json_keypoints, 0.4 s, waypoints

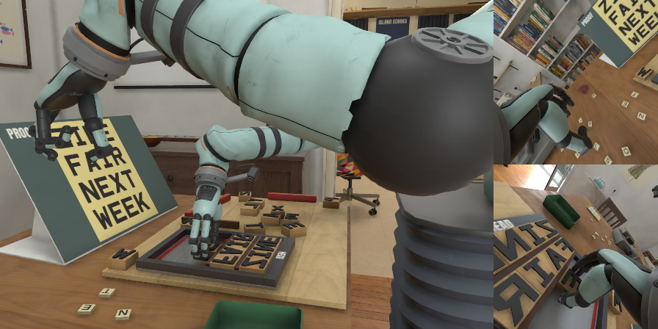R 521 99 40, -1 1 -100, -2 100 1, 45, tips 12 11 104, 17 68 105, 3 68 106. L 571 373 241, 0 0 -100, -100 0 0, 27, tips 13 -12 90, 13 -67 92, 5 -37 62. Base. Camera 261 720 313, 28 -94 -17, -96 -29 0
{"right": {"points": [522.0, 98.2, 160.0, 522.0, 66.5, 39.8, 520.7, 131.2, 40.2], "thumb": [12.4, 10.7, 104.5], "index": [17.4, 67.7, 105.3], "middle": [3.1, 68.2, 105.5]}, "left": {"points": [570.8, 373.1, 361.3, 547.1, 373.3, 241.3, 594.3, 373.3, 241.3], "thumb": [12.7, -11.8, 90.3], "index": [13.2, -66.7, 91.7], "middle": [5.1, -36.5, 62.3]}, "base": [0.0, 0.0, 0.000]}

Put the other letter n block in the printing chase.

{"right": {"points": [523.2, 97.5, 178.3, 522.5, 61.1, 58.1, 522.3, 135.0, 58.5], "thumb": [12.4, 3.7, 104.5], "index": [17.4, 74.7, 105.3], "middle": [3.1, 74.2, 105.5]}, "left": {"points": [570.8, 373.2, 361.3, 546.8, 373.4, 241.3, 594.7, 373.4, 241.3], "thumb": [12.7, -11.7, 90.3], "index": [13.0, -67.1, 91.3], "middle": [5.1, -37.0, 61.8]}, "base": [0.1, 0.0, 0.000]}
